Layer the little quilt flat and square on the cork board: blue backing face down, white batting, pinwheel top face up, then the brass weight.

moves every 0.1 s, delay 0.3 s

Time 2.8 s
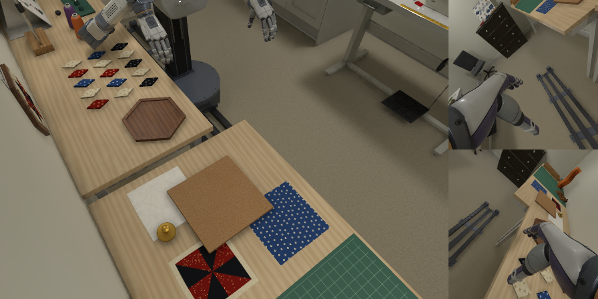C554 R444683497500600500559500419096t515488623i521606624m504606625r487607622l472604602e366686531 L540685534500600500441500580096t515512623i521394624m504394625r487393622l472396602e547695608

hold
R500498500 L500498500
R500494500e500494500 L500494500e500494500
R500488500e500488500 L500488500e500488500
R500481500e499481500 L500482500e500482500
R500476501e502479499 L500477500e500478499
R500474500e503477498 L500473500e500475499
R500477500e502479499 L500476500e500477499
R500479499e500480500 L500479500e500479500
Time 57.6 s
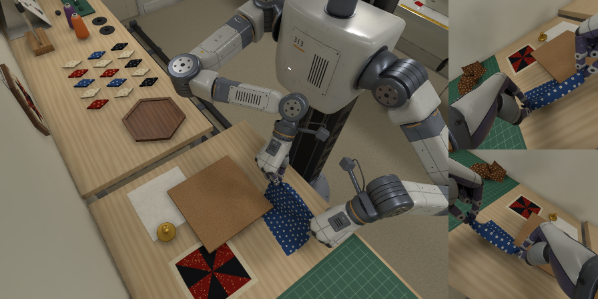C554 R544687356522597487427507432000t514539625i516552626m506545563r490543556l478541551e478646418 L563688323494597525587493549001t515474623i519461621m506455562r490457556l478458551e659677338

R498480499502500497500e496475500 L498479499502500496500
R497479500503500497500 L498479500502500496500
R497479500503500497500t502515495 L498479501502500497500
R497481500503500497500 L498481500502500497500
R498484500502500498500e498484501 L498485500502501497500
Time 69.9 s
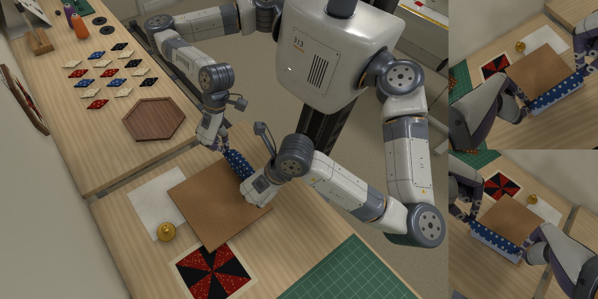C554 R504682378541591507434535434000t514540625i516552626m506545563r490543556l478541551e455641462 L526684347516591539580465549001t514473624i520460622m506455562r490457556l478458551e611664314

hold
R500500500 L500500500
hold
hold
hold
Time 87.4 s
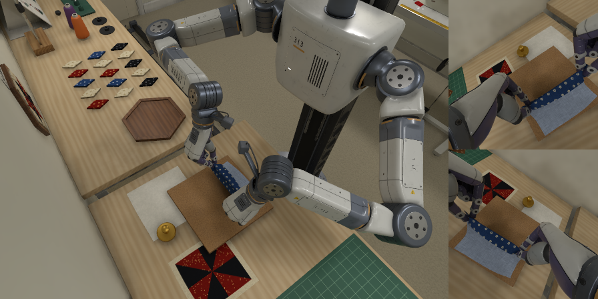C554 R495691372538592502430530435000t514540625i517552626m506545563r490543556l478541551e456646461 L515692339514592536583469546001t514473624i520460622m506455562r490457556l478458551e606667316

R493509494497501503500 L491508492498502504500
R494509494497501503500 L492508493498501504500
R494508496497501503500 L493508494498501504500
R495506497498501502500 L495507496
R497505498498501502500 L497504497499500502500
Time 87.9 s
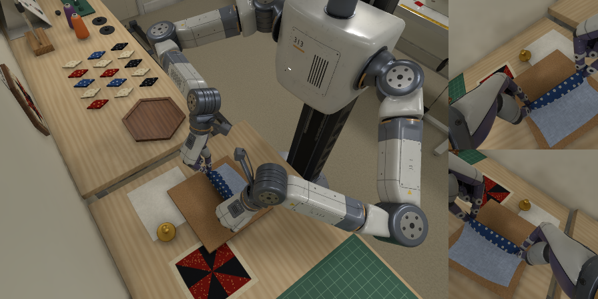C554 R491696368533594496427523435000t514540625i517552626m506545563r490543556l478541551e457648462 L510696334509594532586477545001t514473624i520460622m506455562r490457556l478458551e606669316

hold
hold
L500500500
hold
hold
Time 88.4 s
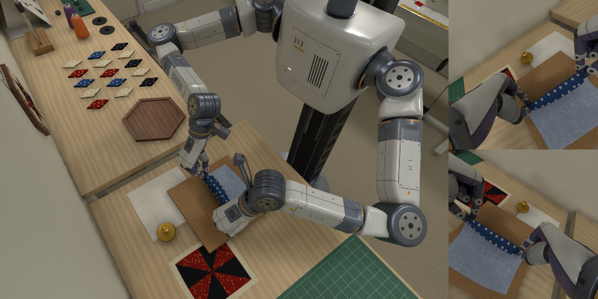C554 R489698367531595494426520436000t514540625i517552626m506545563r490543556l478541551e457649462 L508698333506595531587480545001t514473624i520460622m506455562r490457556l478458551e606670317

hold
R499503499499500501500 L500503500499501501500
R498506498498500502500 L499506499499501503500
R497510498497500504500 L498511499498500505500
R496512497496501505500 L497513499497500507500e511505503
R496514498495501506500 L497515499496500508500
R496514498494500507500 L496514499496500508500
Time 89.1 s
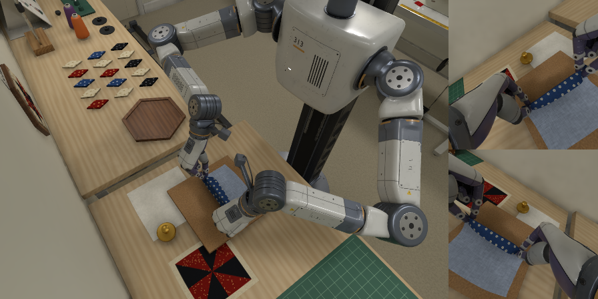C554 R488700366527596491425515435000t514540625i517552626m506545563r490543556l478541551e457650462 L507701333502596529588485545001t514473624i520460622m506455562r490457556l478458551e608671318

R496513499494500507500 L496513498496500508500
R497511498494500507500 L497510498496500508500
R497509498495500505500 L498508497497500506500
R499506498496500504500 L499505498498500505500
R499504499 L499502499
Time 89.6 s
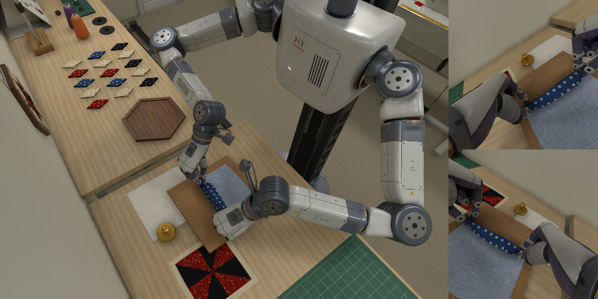C554 R486706365517597483424502435000t514539625i517551626m506545563r490543556l478541551e458655464 L505707332490597523589498545001t514473624i520460622m506455562r490457556l478458551e613674320

hold
hold
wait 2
R494500495500499500500t502512496i502490497m500500501r499499501 L496500498500499500500t501496499i498502499m500500501
R488500490500498500500t501497499i500505500m500499505l500499501 L492500496500498500500t501502500i498489503m500501505r500501502l501501503
R484500487t501481500i498523501m500501507r500499505l501498506 L488500494t501510501i497470505m500501506r500502505l501502507
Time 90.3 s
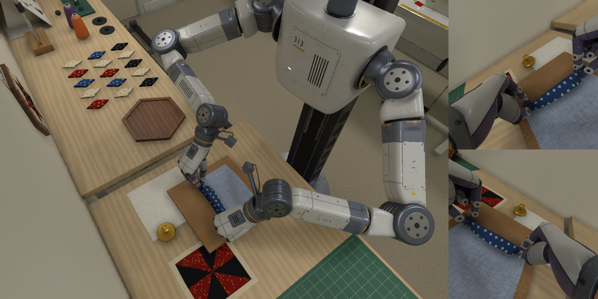C554 R486708364514597479424497435000t514539625i517551626m506545563r490543556l478541551e459656465 L505708331486597521589503545001t514473624i520460622m506455562r490457556l478458551e615676320

R484500487500499500500t501477499i498528500m500501507r500498506l500498505 L487500492500498500500t500513501i496463503m500502508r500502509l500502505
R485500489500499500500t500480499i498524498m500500506l500499503 L488499493m500501507
R487500490500498500500t500490499i500510498r500500502l500500502 L489499494499498500500m500500505l500500502
R490499492t500497500m500499503r500500502 L491500495i500497500r500500502
R492499493r500500502l501500502 L493500496500499500500
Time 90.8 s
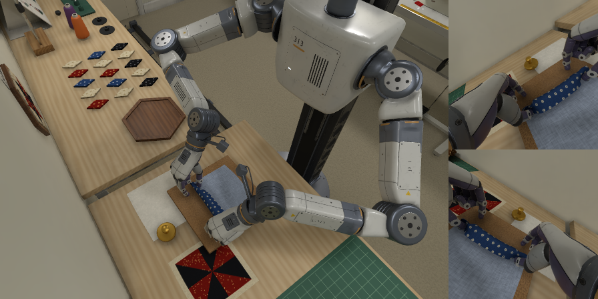C554 R479708359515597480426497433029t515517625i515577626m506545572r490541562l478539556e458655463 L500708329486597521588503548028t515484624i515424626m506457572r490460564l478460557e610676321

R495499496499499500500r500500502 L497500497l500500501
Rr500500502l500500502 L499500498500499500500
Rl500500501 L500500500
Ll501501501
hold
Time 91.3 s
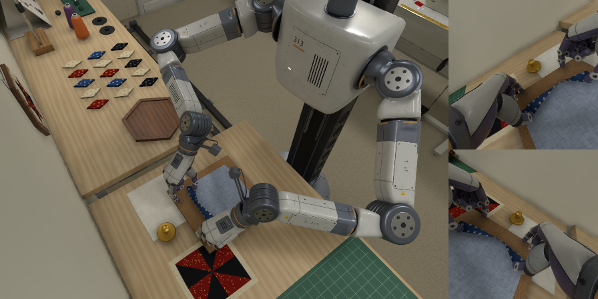C554 R476708356515597480427497431032t515514625i515579625m506544575r490541565l479539559e458654462 L497708326485597520587503549032t515486624i515421626m506457574r490460566l478460559e607676321

hold
hold
R498501498 L498500498
R495501496 L495500496
R492501494 L492499494
R490498493 L490498494
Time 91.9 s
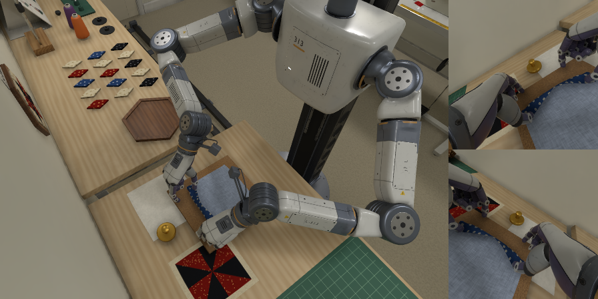C554 R475708356515597480427497431032t515514625i515579625m506544575r490541566l479539559e458654462 L496708326485597520587503549032t515486624i515421626m506457574r490460566l479461560e607676321

R491494494 L492493495
R494489495 L494489496
R497486497 L498486497
R498485498501500500500 L499486498
R497485500 L500486498
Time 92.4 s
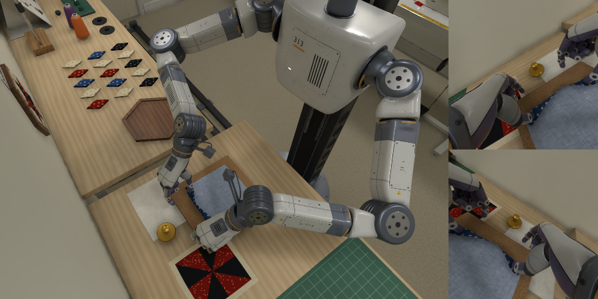C554 R472706353515597480427497431032t515514625i515579625m506544575r490541566l479539559e458653460 L493706324486597520587503549032t515486624i515421626m506457574r490460566l479461560e603675321

R497486501 L499486499501500499500
R497485501 L498484499
R498485501501500499500 L498484500501500499500
R498486501 L499485500
R498487501501500499500 L500487500500500499500
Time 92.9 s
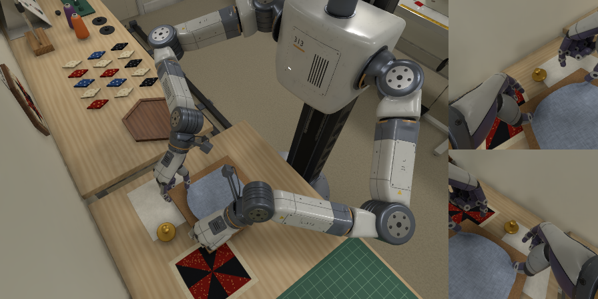C554 R470699353515597481427498431032t515514625i515579625m506544575r490541566l479539559e457649460 L492699323486597521587502549032t515486624i515421626m506457574r490460566l479461560e601672319

R499490501 L500489500500500499500
R499492501 L500492501
L499496501501500499500
hold
R500500500
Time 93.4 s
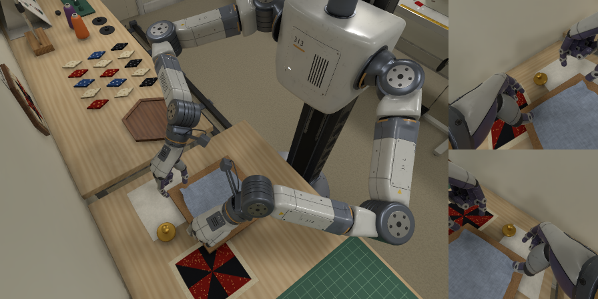C554 R470693354517597482427499431032t515514625i515579625m506544575r490541566l479539559e457646460 L492693323487597521587501549032t515486624i515421626m506457574r490460566l479461560e600670318

hold
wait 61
R503501502t500512500i500489501 L503501502t500488500i500512500
R506503504 L506503503e508499498
R510505508t500512500i500488500 L510506505499500501500t500489500i500514500
R512507510t500511500i500488500 L512507506t500490500i500510500
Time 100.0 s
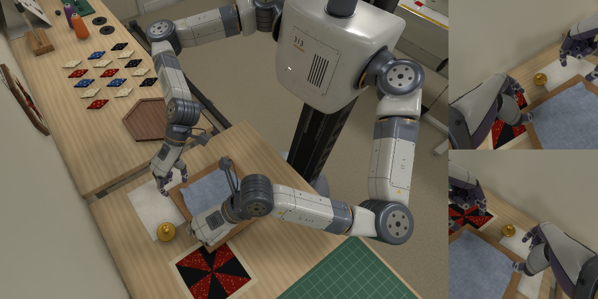C554 R470693354517597482427499431032t515515625i515579625m506544575r490541566l479539559e456646460 L492693324488597522587500549031t515485624i515421626m506457574r490460566l479461560e599670318

R511508510499500501500t500509500i500494500 L513509507t500490500
R510510508t500504500i501494500 L512509506500500501500t500498499i501506498r500500499
R508510507t500502499i501495499 L510510503t501491497i502514496m500500498r500500498l500499498
R506511506t501509497i502488496m500500498r500500499l500500499 L508511502t501496499i501505499m499500500r500500499l500500499
R504512505t500501500i499500500m499500500r500499500l501500500 L505512501t501488497i501510497m500500498r500500498l500500498
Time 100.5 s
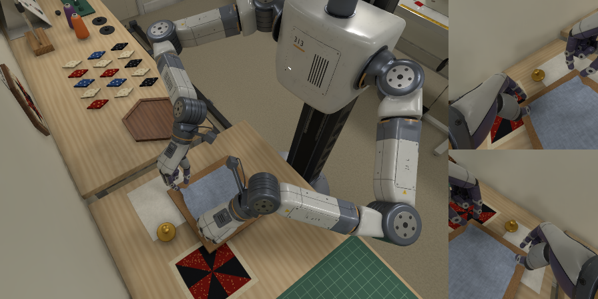C554 R475696358516597481427498431004t515533625i516561626m507544575r490541566l479539559e457648463 L498696327487597521587501550003t515467624i516441625m506457574r490460566l479461560e606671318

R503514504 L503513501t502483493i503514493m500500497r500500497l500500497
R500514503t499497501m500500501r500500501l500500501 L502514499t499504502i499493502m500500501r500500501l500500501
R499515503 L502515499i498492502l500500502
R497514500 L500516498t499505502i497493502
R496513498 L497514498i498497501
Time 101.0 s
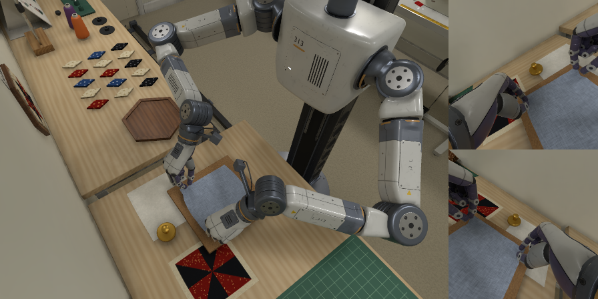C554 R477702360516597481427498431001t515535624i516558626m506544575r490540566l479539559e457651465 L500702327486597521587502549000t516460622i520449624m506457571r490460564l479461557e609673319

R495511496 L495512497
R495511497 L495510496
R496508497 L496508497
R498505497 L497506498
R498503499
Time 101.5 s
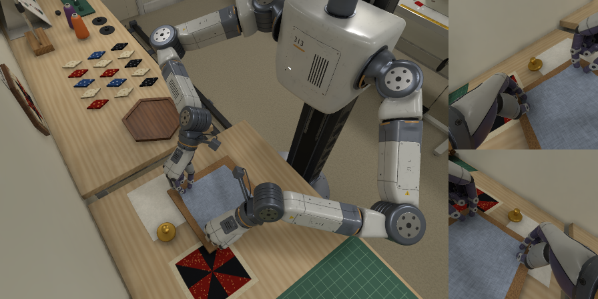C554 R475708360516597481427498431001t515535624i516558626m506544575r490540566l479539560e458654465 L499708326486597521587502549001t515464624i516441626m506457574r490460566l479461559e609676320

L499503499
hold
R499503499
hold
hold
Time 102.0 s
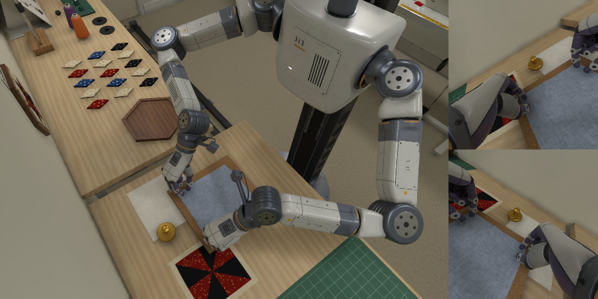C554 R474709359516597481427498431002t515534624i516558626m506544575r490540566l479539560e458654464 L499709325486597521587502549001t515465624i516441626m506457574r490460566l479461559e609676321

Rt499502500
hold
hold
hold
hold
Rt499502500
hold
Rt500503499
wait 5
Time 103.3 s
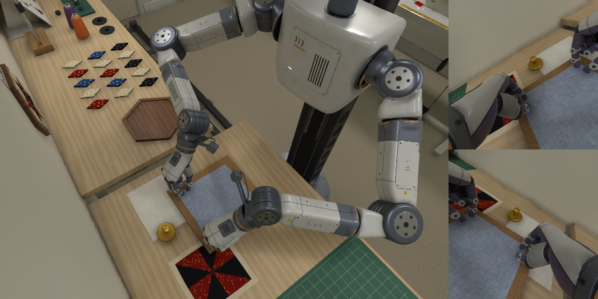C554 R474709359516597481427498431001t515535624i516558626m506544575r490540566l479539560e458654464 L498709325486597521587502549001t515465624i516441626m506457574r490460566l479461559e609676321

hold
Rt499501500
R499501500 L499500499
R499497499 L499496499
R499491499 L499489499t500499501
R499483499t500499500 L499482500t500499500
R499478500 L497477500
R496478499 L495476500t500500499
R493480497 L491479499t500501500
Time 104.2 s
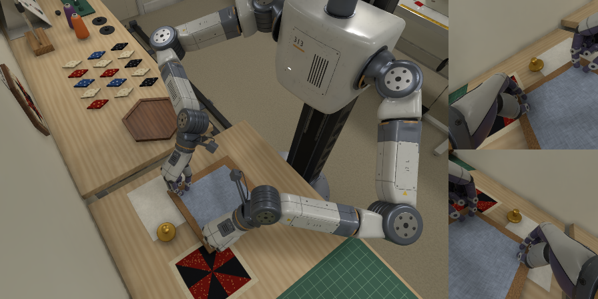C554 R474706359516597481427498431000t515536624i516558626m506544575r490540566l479539560e458652464 L498706325486597521587502550001t515465625i516441626m506457574r490460566l479461559e608675320

R490482495501500499500 L489482498501500499500
R490485495 L489486498
R492488496501500499500 L491489498500500499500
R495493498 L495493499
R497496499
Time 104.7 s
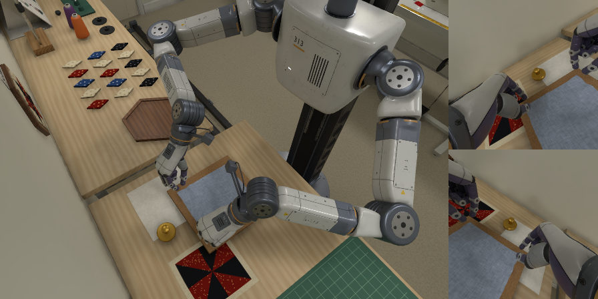C554 R471696357516597482427499431001t515535624i516558626m506544575r490540566l479539560e456647463 L494696324487597522587501550001t515465624i516441626m506457574r490460566l479461559e602671319

L499500500
R500500500
hold
L500500500
hold
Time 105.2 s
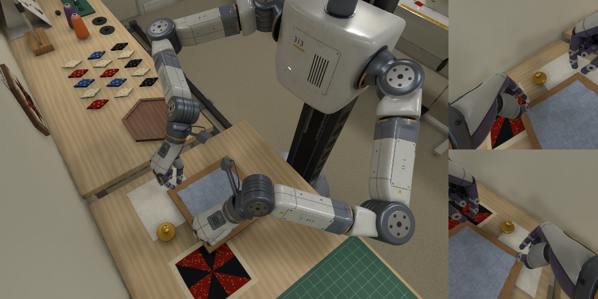C554 R469694357517597482427500431001t515535624i516558626m506544575r490540566l479539560e456646463 L493694324488597521587500550001t515465624i516441626m506457574r490460566l479461559e600670318

R501502501500501500500t500492500i499508500
R503505503500502500500
R506509506500504500500
R507512508500505500500
R508515508500506500500
R507516507500505500500
R506517505500503500500
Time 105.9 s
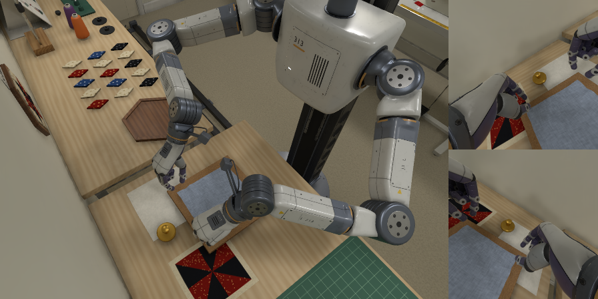C554 R471697358516597481425500434012t515528624i515566626m506544575r490540566l479539560e456648464 L493694324488597521587500550001t515465624i516441626m506457574r490460566l479461559e600670318

R504517503500502500500
R503517502
R502516501
R501514501
R500512501
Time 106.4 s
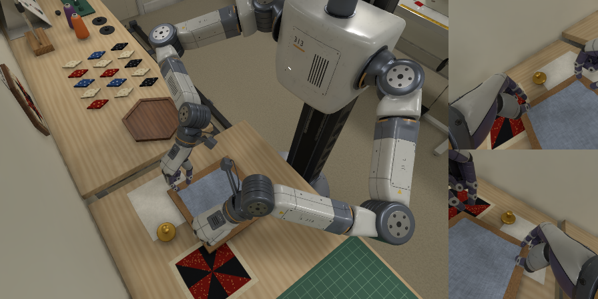C554 R474705361515597480421500439012t515528624i515566626m506544575r490540566l479539560e458653464 L493694324488597521587500550001t515465624i516441626m506457574r490460566l479461559e600670318

R500507500
R500505500501500499500i500501500
hold
hold
hold
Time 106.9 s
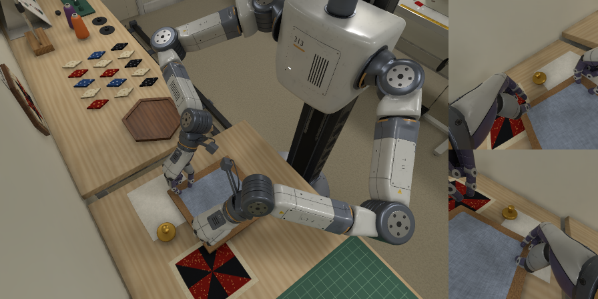C554 R474709361515597480421500439012t515528624i515565625m506544575r490540566l479539560e458655464 L493694324487597521587501550001t515465624i516441626m506457574r490460566l479461559e600670318

Ri500502500
Lt500505501i500493501m500500504
Lt499519503i501480503m499498520
Lt500532502i503468502m498478542
Ri499502501 Lt501535499i506465498m499446544
Lt501528496i506475496m501448527
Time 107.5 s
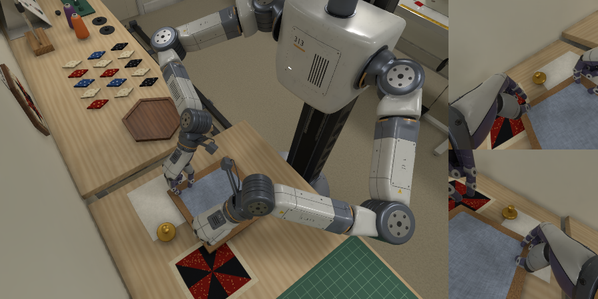C554 R474709361515597480421500439012t515528624i515566625m506544575r490540566l479539560e458654464 L493694324487597521587500550012t515472626i516432628m506457582r490460566l479461559e600670318

Lt500516496i505486496m502464507
Lm502483499
hold
Rt501499501
Lm500499500
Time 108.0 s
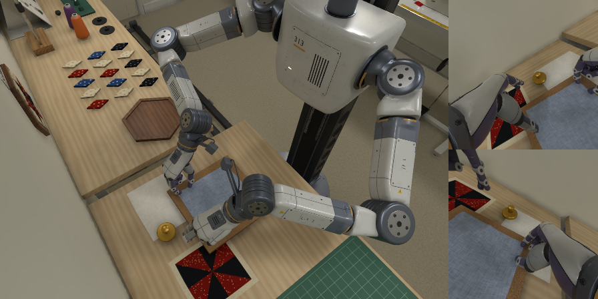C554 R474709361515597480421500439012t515528624i515566625m506544575r490540566l479539560e458654464 L493694324487597521587500550096t515511623i523398625m506396625r490460566l479461559e600670318

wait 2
Ri500503500
Rt501498500
Ri499503500
hold
R500501500t500486500i499514501 L498501500500501499500t500485501i500508500m500511500
R500493501500499500500t500483499i499517500 L496501499499502499500t500483501i500510500m500512500
R498485501t500484499i499518500 L491500499497504498500t500486500i500509499m500512500
R495479499500498501500t500497500i500505500 L485500500495507498500t500488500i500509499m500512500
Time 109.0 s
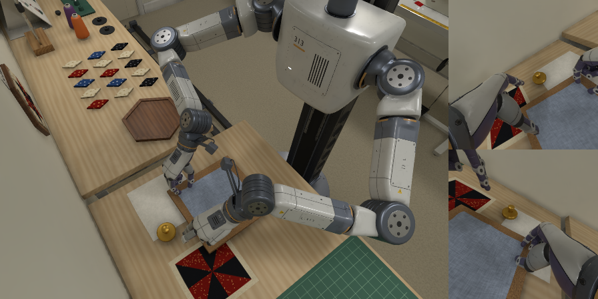C554 R474709361516597481421501439023t515521625i515573626m506544575r490540566l479539560e458654464 L493694324488597521587500549086t515503624i523403626m507400625r490460566l479461559e600670318

R491481500500497500500t500503500i501497500 L480499502494509497500i500511500m500512500
R483486501500496500500i501494500 L476500502494510497500i500501500m500501500
R474490502500496500500t500503500 L473500502494511498500t500488499i500503500m500502500r500500499l500500499
R467492503500496499500 L471502504493512498500t500498500m500502500r500500501l500500501
R462493503500497499500 L470503505493511498500t500491499i500508500m500508499r500500499l500500499
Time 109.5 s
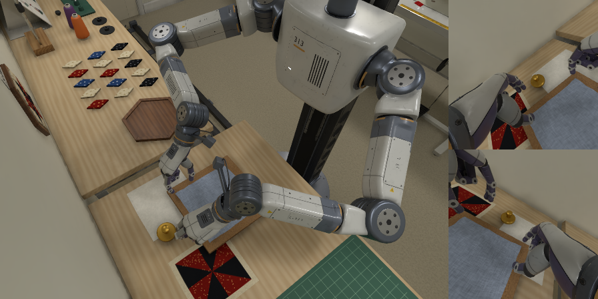C554 R470701361516597481423500436032t515515624i515580625m506544575r490540566l479539560e457650466 L485694324494599515592500539058t515488624i523416625m507415625r490460566l479461559e591668319

R459494503500497499500 L470503505494511499500t500502500i500501500m500501500r500500501l501500501e471489508
R460497502501498500500 L473505504495509499500t500505500i500501500m500502500
R462498500501499500500 L476507504495508499500l500500501
R469502498501499499500 L480509504496506500500
R474506497 L485512503497504500500
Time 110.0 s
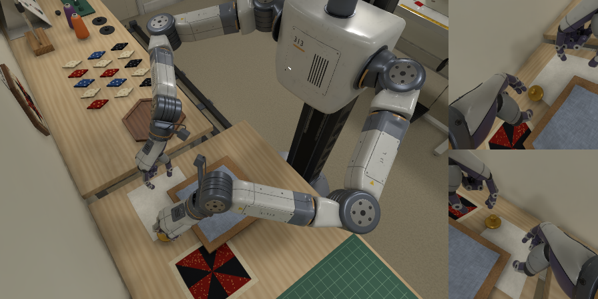C554 R452698363518597483427502432030t515516624i515578625m506544575r490540566l479539560e455645471 L471696326499600506598500521050t515483624i523419625m507418625r490460566l479461560e577663323

R479509496501500499500 L489513502498502500500
R485510496 L493513501498502500500
R490508498 L495509501
L498505500
R499501500
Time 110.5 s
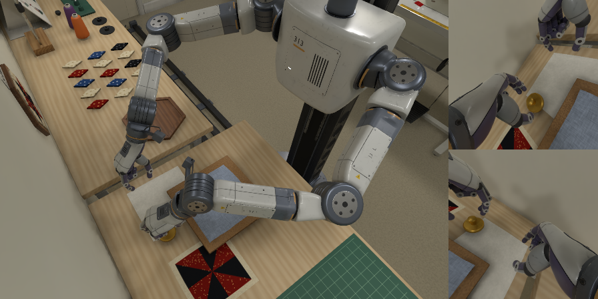C554 R440701361520597485427504431030t515516624i515578625m506544575r490540566l479539560e455645468 L464702327500600500599500513052t515487624i523419625m507419625r490460566l478461560e570663327

hold
hold
L500503500
L500506500
L500509500
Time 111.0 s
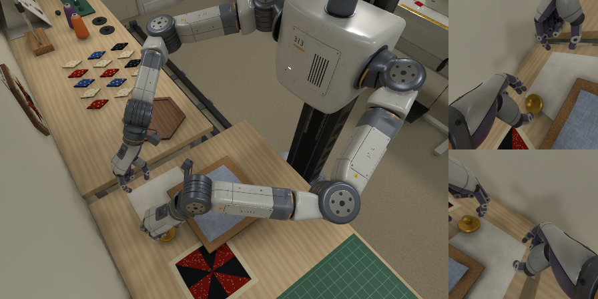C554 R439702361520597485427504431030t515516624i515578625m506544575r490540566l479539560e456646468 L464703327500600500599500513052t515487624i523419625m507419625r490460566l478461560e570663328

L500509500
L500509501
L500507501
L500505501
hold
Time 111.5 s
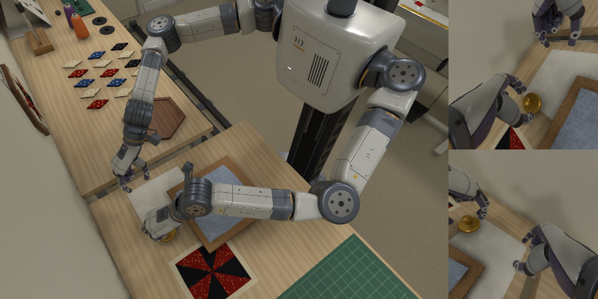C554 R439702361520597485427504431030t515516624i515578625m506544575r490540566l479539560e456646468 L464706327500600500599500513052t515487624i523419625m507419625r490460566l478461560e570665329

hold
hold
Lt500495500i500505500m500505500
hold
Lt500495500i500505500m500505500
Lt500496500i500505500m500505500
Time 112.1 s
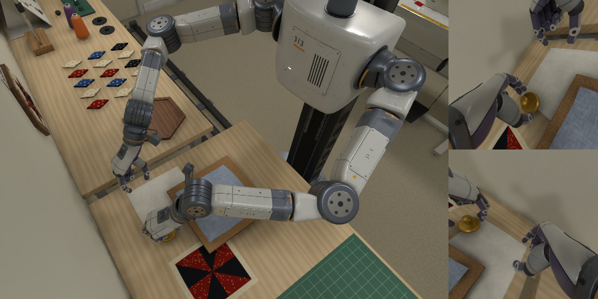C554 R439702361520597485427504431030t515516624i515578625m506544575r490540566l479539560e456646468 L464707327500600500599500513050t515486624i523421625m507421625r490460566l478461560e570666329

Lt500497500i500505500m500504500
Lt500497500i500505500m500505500
Lt500497500i500505500m500504500
Lt500496500i500505500m500504500
Li500505500m500504500
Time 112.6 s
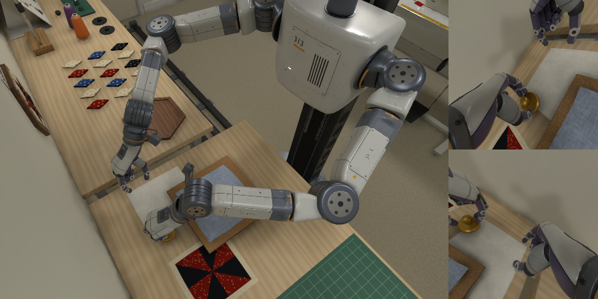C554 R439702361520597485427504431030t515516624i515578625m506544575r490540566l479539560e456646468 L464707327500600500599500513034t515479624i523430625m506430625r490460566l478461560e570666329

Lt500496500i500505500m500504500
Lt500496500i500505500m500504500
Lt500496500i500505500m500504500
Lt500496500i500506500m500504500
Lt500496500i500506500m500505500
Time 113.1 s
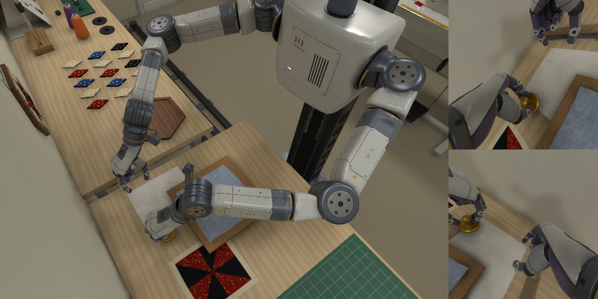C554 R439702361520597485427504431030t515516624i515578625m506544575r490540566l479539560e456646468 L464707327500600500599500513023t515474624i523437626m506435625r490460566l478461560e570666329

Lt500499500i500502499m500505500
Lt500494499i500503499m500502499r500500499
Lt501483495i499508497m499506497r500500497l501500497
Lt502473490i498513495m499510494
Lt503473490i497513495m499512494r500500497
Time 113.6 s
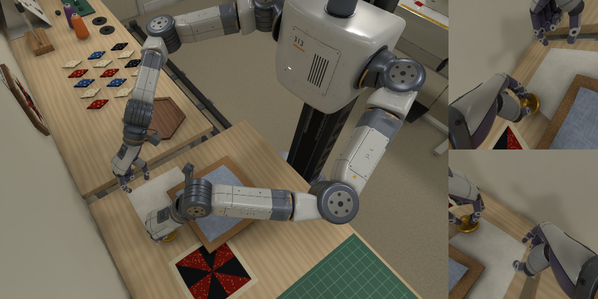C554 R439702361520597485427504431030t515516624i515578625m506544575r490540566l479539560e456646468 L464707327500600500599500513016t515472625i524442625m507440626r490460566l478461560e570666329

Lt503473490i497513495m500514494r500500497l501500497
Lt503474490i497513495r500500497
Lr500500497l500500498
Lm499515493r500499497l500500498
hold
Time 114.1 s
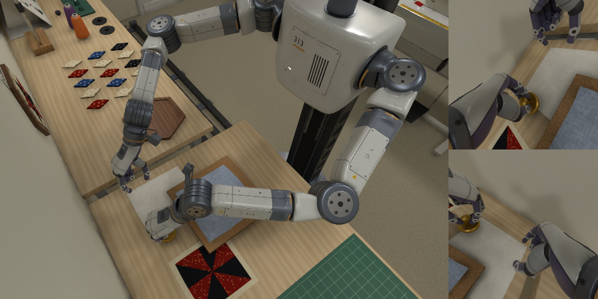C554 R439702361520597485427504431030t515516624i515578625m506544575r490540566l479539560e456646468 L464708327500600500599500513012t515468624i525444625m507439625r490460561l479461555e570666329

Lr500499498l500499498
hold
hold
Lm498515493r500499498l500499499
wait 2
L500496500r499498499l500499499
